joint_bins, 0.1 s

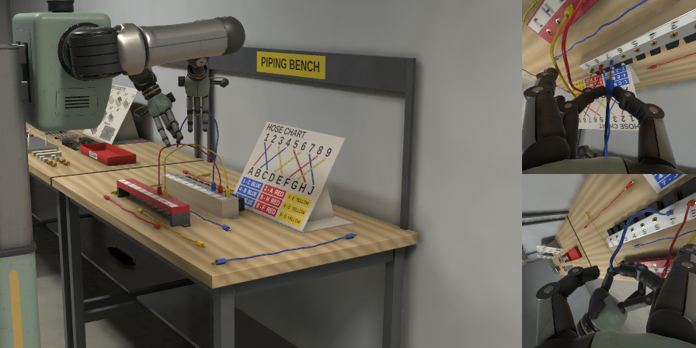R joints 96 -6 -91 80 -49 -7 -74, 535 307 333, 24 63 -74, -27 -69 -67, 24, tips 0 -22 129, 23 99 132, 0 20 131, -23 102 129. L joints 89 88 -94 128 -56 -6 6, 480 334 239, 42 -28 -86, 52 85 -2, 6, tips 0 13 144, 23 -79 145, 0 -11 145, -23 -78 145. Torso joints 876. Base. Camera -364 -1832 608, 46 86 -21, 88 -47 0

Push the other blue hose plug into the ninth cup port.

129 129 129 130 127 128 129 50 128 128 128 128 128 128 128 128 128 128 128 128 128 128 128 128 128 128 128 0 128 128 128 128 128 128 128 128 128 128 128 128 128 128 128 128
